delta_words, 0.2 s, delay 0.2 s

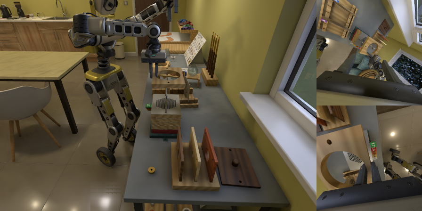R -21 349 801, 0 100 0, -100 0 1, 13. L 77 106 1045, 4 82 -58, 32 -56 -77, 75. Base. Camera 653, 0 55 84, 100 0 0

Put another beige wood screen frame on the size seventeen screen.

R right 1 up 1 away 1 tipaway 0 close 12 L away 1 tipaway 0 B500500484
